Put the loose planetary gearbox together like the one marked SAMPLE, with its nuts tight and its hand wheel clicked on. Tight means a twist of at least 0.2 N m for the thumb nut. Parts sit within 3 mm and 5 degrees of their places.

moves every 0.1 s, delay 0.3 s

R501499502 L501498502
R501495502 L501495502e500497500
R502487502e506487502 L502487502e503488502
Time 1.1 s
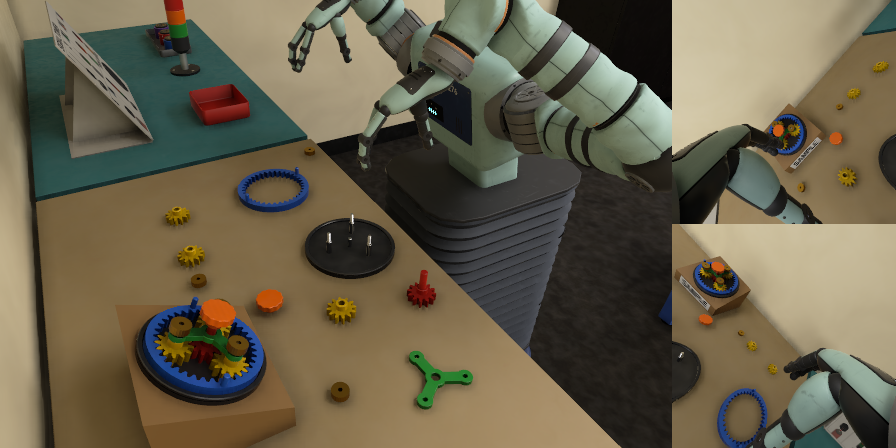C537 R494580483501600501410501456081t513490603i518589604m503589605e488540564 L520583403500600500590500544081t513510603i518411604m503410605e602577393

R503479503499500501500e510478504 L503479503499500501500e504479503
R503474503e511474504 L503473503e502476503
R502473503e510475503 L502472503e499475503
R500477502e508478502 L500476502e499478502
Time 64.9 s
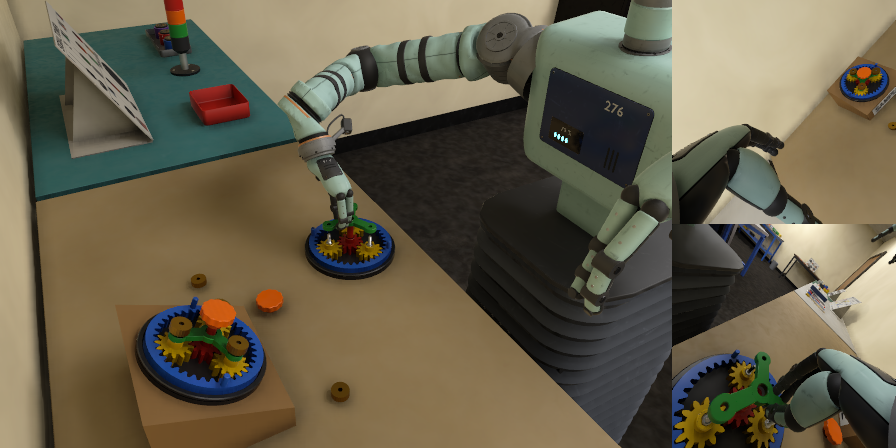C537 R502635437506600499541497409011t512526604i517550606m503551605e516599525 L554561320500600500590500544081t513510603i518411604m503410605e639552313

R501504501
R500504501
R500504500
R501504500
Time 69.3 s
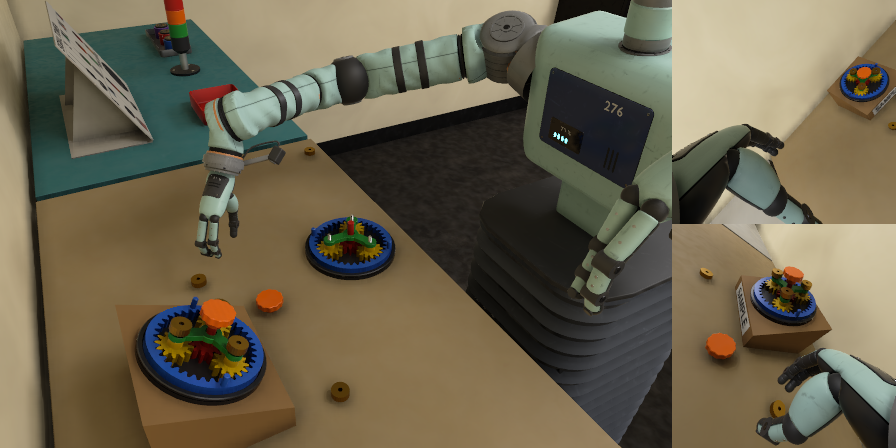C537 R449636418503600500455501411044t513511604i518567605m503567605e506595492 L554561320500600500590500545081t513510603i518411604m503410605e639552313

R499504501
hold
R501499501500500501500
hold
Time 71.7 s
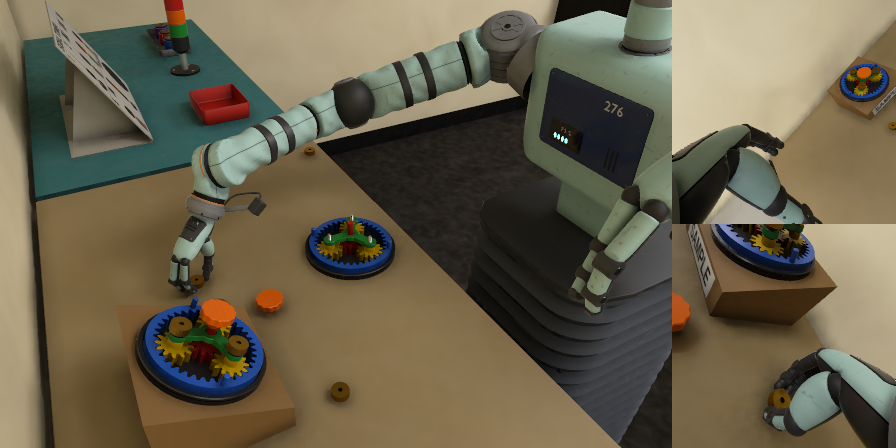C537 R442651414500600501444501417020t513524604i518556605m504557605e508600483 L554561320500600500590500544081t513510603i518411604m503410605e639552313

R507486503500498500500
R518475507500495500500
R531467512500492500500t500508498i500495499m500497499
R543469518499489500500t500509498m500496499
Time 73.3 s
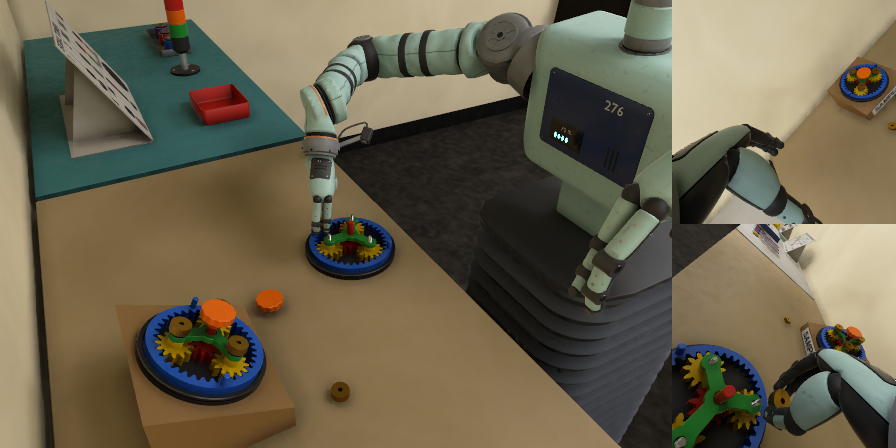C537 R497634435499600501492501400019t513524604i518554605m503556605e517594529 L554561321500600500590500545081t513510603i518411604m503410605e639552313

hold
hold
R501499500
R501501499499500500500
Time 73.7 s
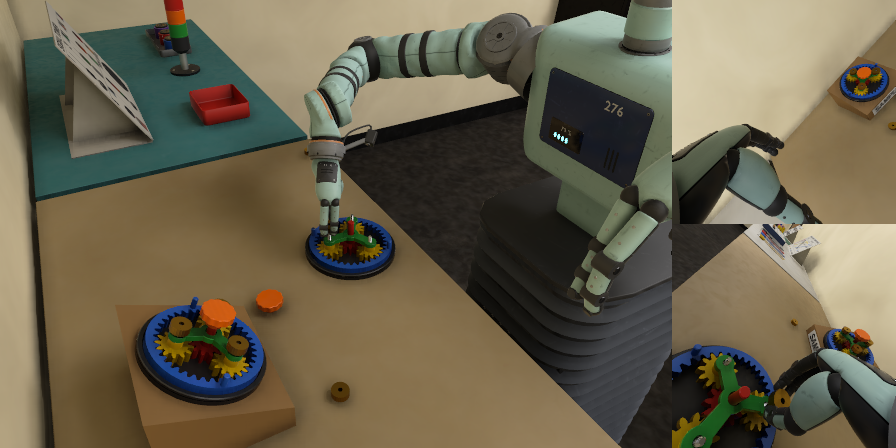C537 R498636435500600501493501400019t513524604i518554605m503556605e517595529 L554561320500600500590500544081t513510603i518411604m503410605e639552313

R502502499
R502502500
R501503501
R501504502
R501504501
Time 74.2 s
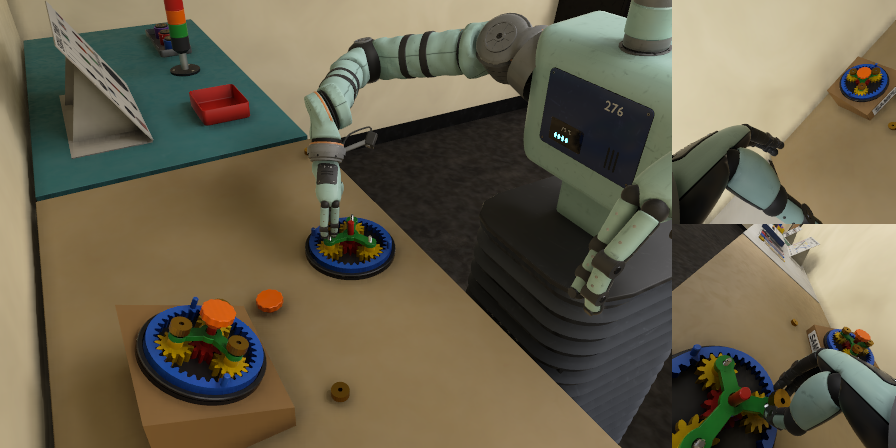C537 R498637435500600500493500400019t513524604i518554605m503556605e517596529 L554561320500600500590500545081t513510603i518411604m503410605e639552313

R501503501
R501502501
Rt500508498
hold
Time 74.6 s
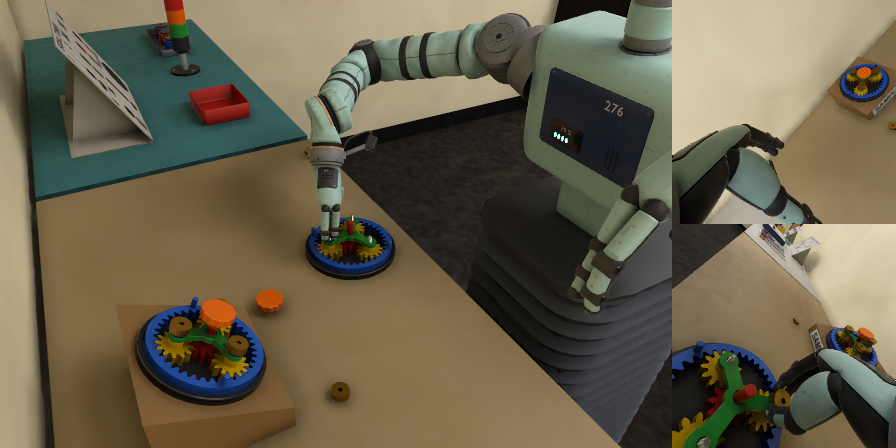C537 R498639435500600500493500400016t513526603i518553604m503556605e518597529 L554561320500600500590500544081t513510603i518411604m503410605e639552313

R501499501
hold
hold
hold
hold
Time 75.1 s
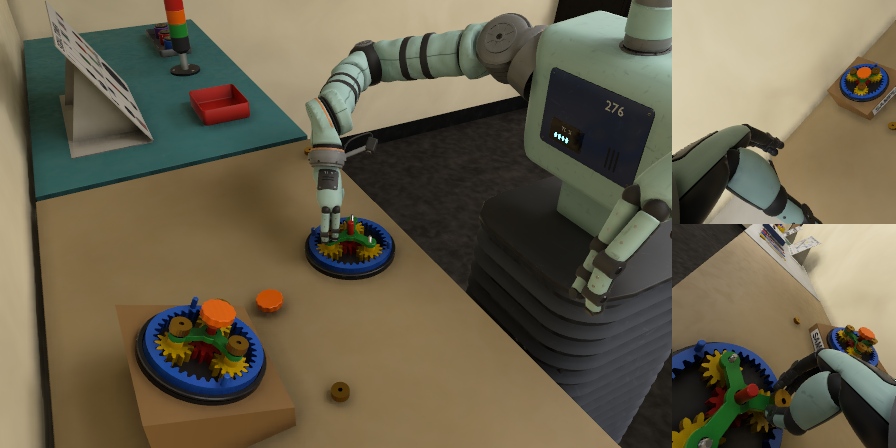C537 R499640435500600500493500400018t513525604i518553604m503557605e518597529 L554561320500600500590500545081t513510603i518411604m503410605e639552313

hold
R500499501t500505499i500498500m500497500
R500498501t500501500i500499500m500499500
Rt500499500i500501500m500501500
R501497501t500498500i500501500m500502500
R501493501t500498500i500502500m500502500
R501488501t500497500i500503500m500503500
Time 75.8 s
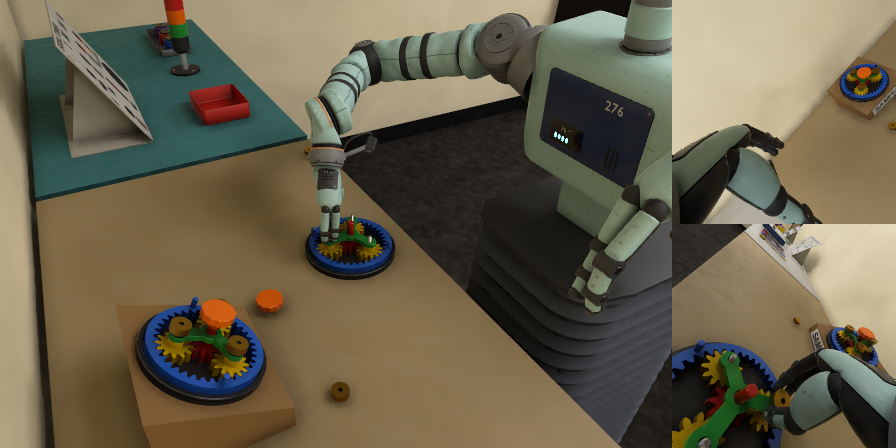C537 R498640435500600500493500400019t513524604i518554605m503557606e518597529 L554561320500600500590500545081t513510603i518411604m503410605e639552313

R501484501t500494500i500506500m500504499
R501483498t500497500i500503500m501501499
R501488488t500492501i500508501m501505500
R501495477t500492500i500507500m500506500
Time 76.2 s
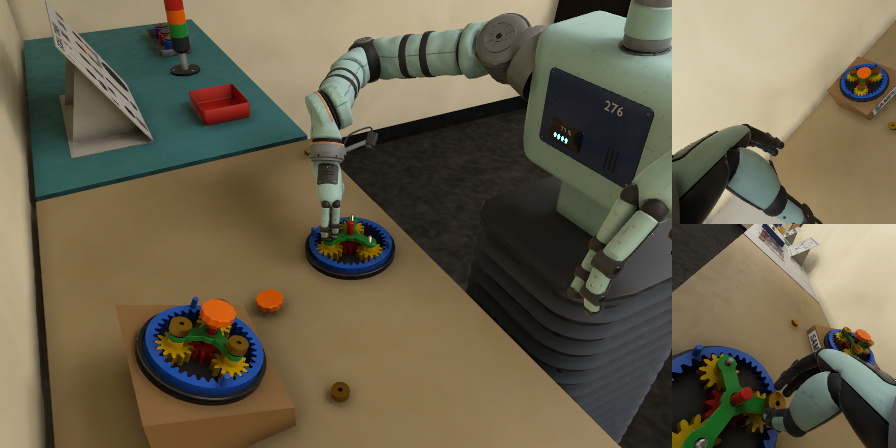C537 R499636435500600500493500400025t513521604i518557605m503560606e517596529 L554561320500600500590500544081t513510603i518411604m503410605e639552313

R501498461
R503498448
R505498442t500499500m500501500
R506498440
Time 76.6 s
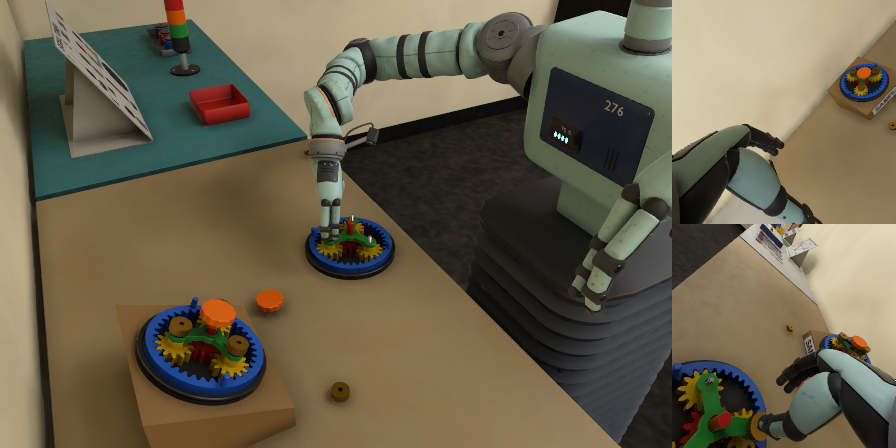C537 R499633425500600500493500400042t513512604i518566605m503567605e512596520 L554561321500600500590500545081t513510603i518411604m503410605e639552313

R507498440
R506498442
R503498444
R502499446i500501500
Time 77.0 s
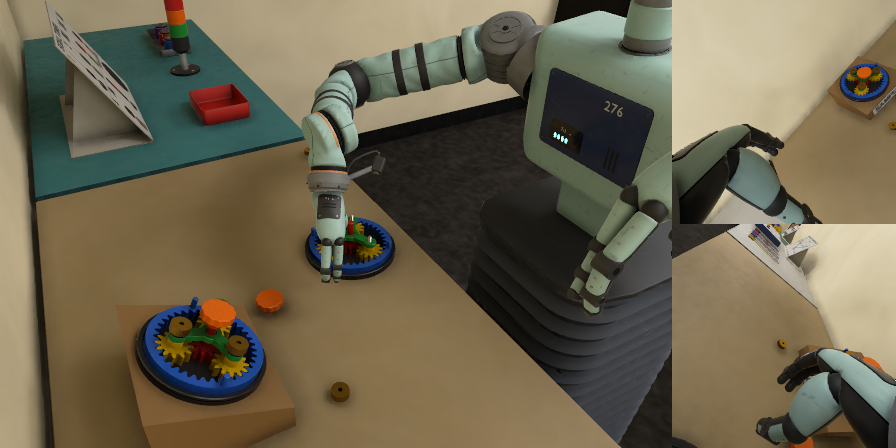C537 R500633398501600501493501400044t513511604i518567605m503568605e507598494 L554561320500600500590500545081t513510603i518411604m503410605e639552313

R502506447499500501500
R503515451
R503522461
R502524473
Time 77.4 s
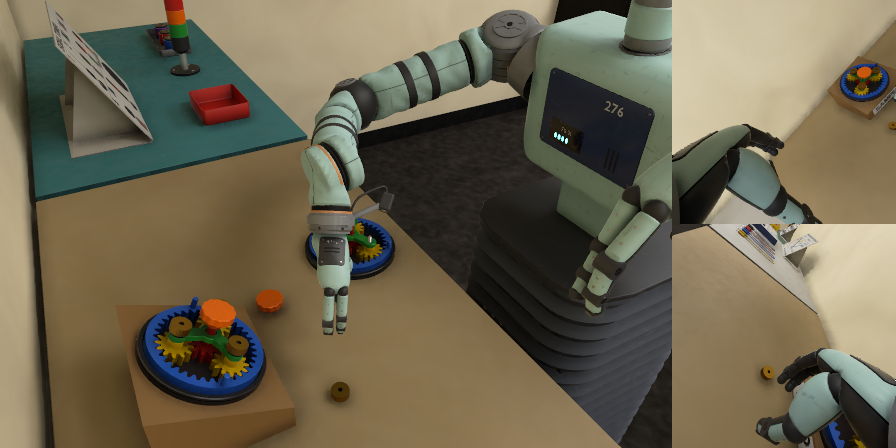C537 R501634373501600501493501400044t513511604i518567605m503568605e510597469 L554561320500600500590500545081t513510603i518411604m503410605e639552313

R502517486
R501509495
R501503500
hold
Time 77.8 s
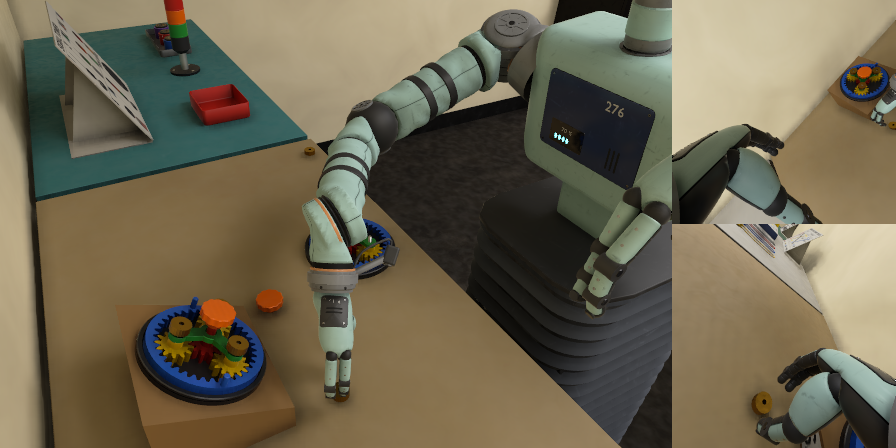C537 R502644360500600501493501400044t513511604i518568605m503568605e517600455 L554561320500600500590500545081t513510603i518411604m503410605e639552313

R500499502500500500500
hold
R501498501
R501499501
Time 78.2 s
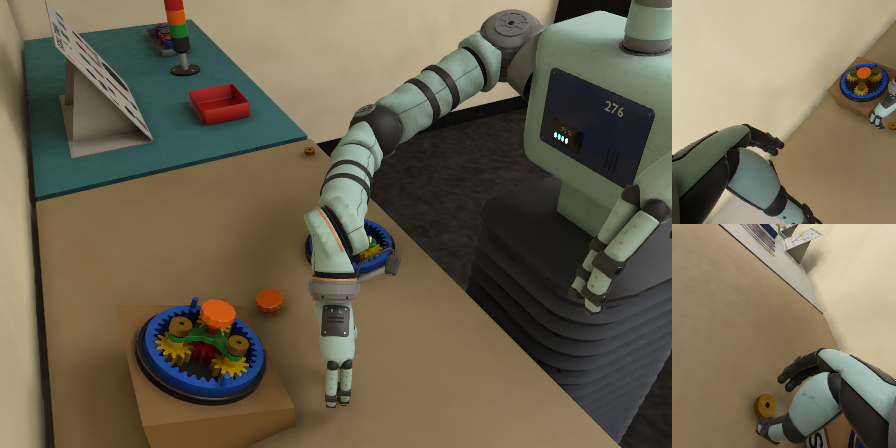C537 R502645360500600501493501400044t513511604i518568605m503568605e518601455 L554561320500600500590500544081t513510603i518411604m503410605e639552313

R501502501
R501506502
R501507502500501501500
R501507502t500503500i499497500m500498500
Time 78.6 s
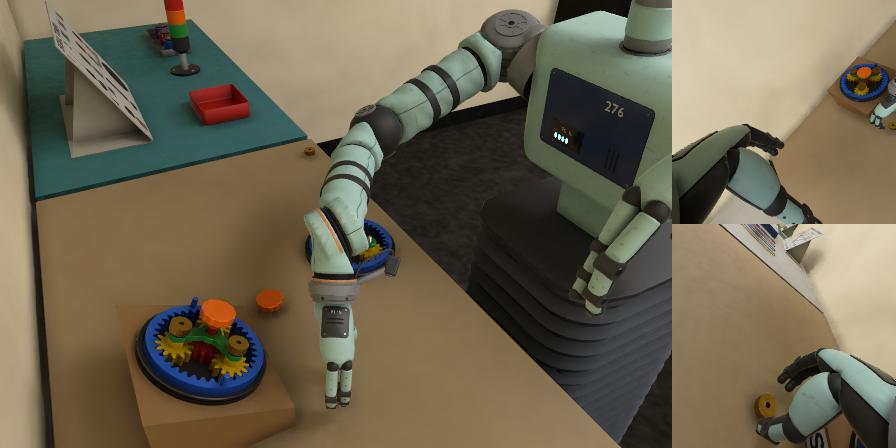C537 R502646359500600501493501400044t513511604i518568605m503568605e518601454 L554561320500600500590500545081t513510603i518411604m503410605e639552313

R501505502t500508500i499491500m500492500
R500503502t500512500i500488500m500488500
R501501502t500511500i500489500m500488500
Rt500501500i500499500m501500500
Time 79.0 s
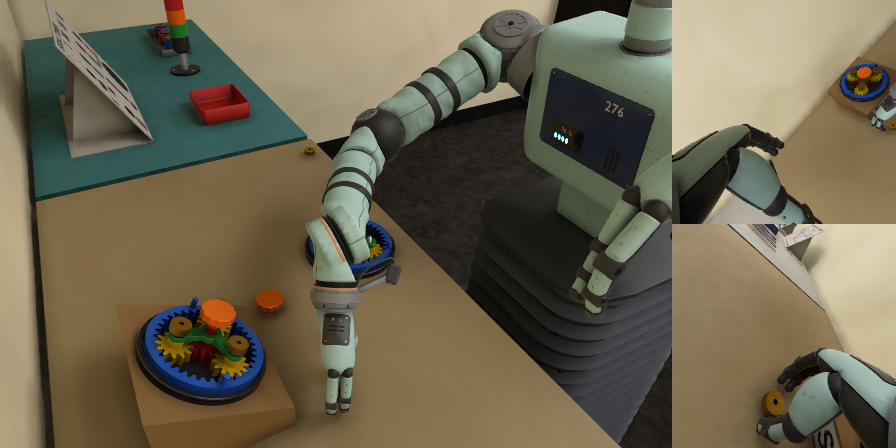C537 R502649359499600501492501400038t513514604i518564605m503565605e519603454 L554561320500600500590500545081t513510603i518411604m503410605e639552313

R501499501t500505499i500497500m500500499
Rt501509498i500495499m500499499
Rt501510497i500493498m500496499
Rt501507499
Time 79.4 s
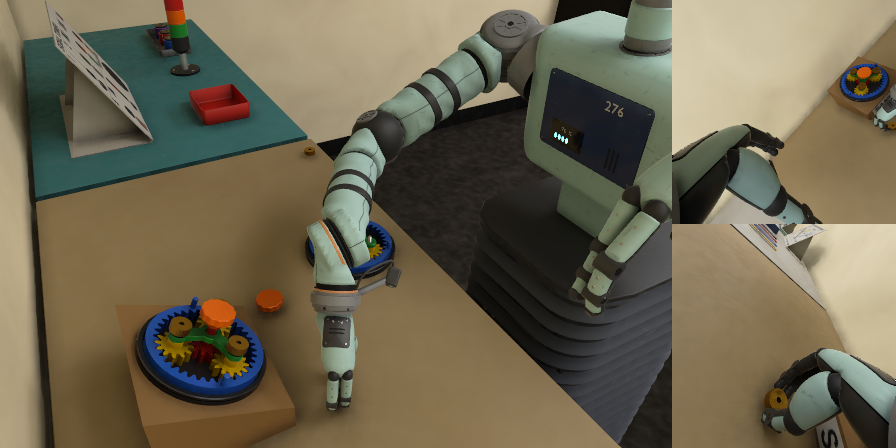C537 R502650360499600501492501400024t513521604i518557605m504558605e519603454 L554561320500600500590500544081t513510603i518411604m503410605e639552313

R501497502
R501493506t500507499
R502487513t501509498
R504476526m500497500
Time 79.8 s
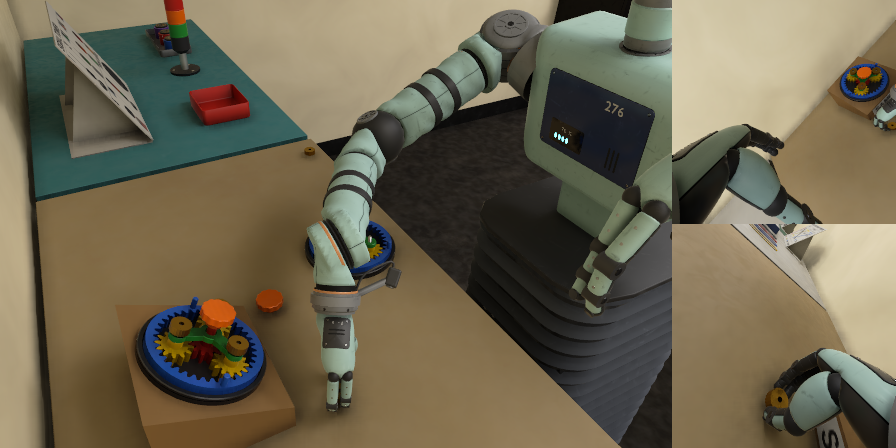C537 R502650359499600501492501400020t513523604i518555605m503556604e519603455 L554561320500600500590500545081t513510603i518411604m503410605e639552313

R505467539t501510497i499494499
R508468550
R511474555
R513483558500499499500i500493498m500496498
